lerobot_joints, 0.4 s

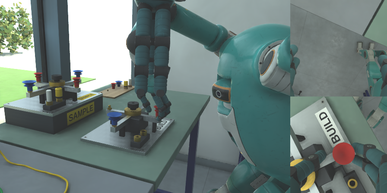R joints 144 14 -104 77 132 -89 -53, 378 83 900, -20 -33 -92, -69 71 -10, 41, tips 0 -29 146, 12 28 146, -12 28 147. L joints 45 130 -9 94 128 -97 101, 392 465 1088, 0 0 -100, 0 -100 0, 126, tips 0 75 145, 12 -74 147, -12 -74 147. Torso joints 384. Base. Camera 390 826 1150, 3 -96 -26, -100 -4 3
{"right_j1.pos": 143.7, "right_j2.pos": 14.2, "right_j3.pos": -103.9, "right_j4.pos": 77.3, "right_j5.pos": 132.4, "right_j6.pos": -88.6, "right_j7.pos": -53.2, "right_grip.pos": 32, "right_thumb_x.pos": 0.0, "right_thumb_y.pos": -29.3, "right_thumb_z.pos": 145.7, "right_index_x.pos": 11.5, "right_index_y.pos": 28.3, "right_index_z.pos": 146.5, "right_middle_x.pos": -11.5, "right_middle_y.pos": 28.5, "right_middle_z.pos": 146.6, "left_j1.pos": 45.1, "left_j2.pos": 129.5, "left_j3.pos": -8.7, "left_j4.pos": 94.4, "left_j5.pos": 127.7, "left_j6.pos": -97.5, "left_j7.pos": 100.8, "left_grip.pos": 100, "left_thumb_x.pos": 0.0, "left_thumb_y.pos": 75.1, "left_thumb_z.pos": 145.4, "left_index_x.pos": 11.5, "left_index_y.pos": -74.1, "left_index_z.pos": 146.5, "left_middle_x.pos": -11.5, "left_middle_y.pos": -74.1, "left_middle_z.pos": 146.5, "t1.pos": 384.4, "forward.pos": 0.0, "left.pos": 0.0, "turn_left.pos": 0.0}

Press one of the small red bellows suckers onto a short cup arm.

{"right_j1.pos": 143.5, "right_j2.pos": 14.0, "right_j3.pos": -103.9, "right_j4.pos": 76.8, "right_j5.pos": 132.3, "right_j6.pos": -88.8, "right_j7.pos": -53.4, "right_grip.pos": 33, "right_thumb_x.pos": 0.0, "right_thumb_y.pos": -29.4, "right_thumb_z.pos": 145.6, "right_index_x.pos": 11.5, "right_index_y.pos": 28.5, "right_index_z.pos": 147.1, "right_middle_x.pos": -11.5, "right_middle_y.pos": 28.8, "right_middle_z.pos": 146.7, "left_j1.pos": 45.1, "left_j2.pos": 129.5, "left_j3.pos": -8.7, "left_j4.pos": 94.4, "left_j5.pos": 127.7, "left_j6.pos": -97.5, "left_j7.pos": 100.8, "left_grip.pos": 100, "left_thumb_x.pos": 0.0, "left_thumb_y.pos": 75.1, "left_thumb_z.pos": 145.4, "left_index_x.pos": 11.5, "left_index_y.pos": -74.1, "left_index_z.pos": 146.5, "left_middle_x.pos": -11.5, "left_middle_y.pos": -74.1, "left_middle_z.pos": 146.5, "t1.pos": 384.4, "forward.pos": 0.0, "left.pos": 0.0, "turn_left.pos": 0.0}
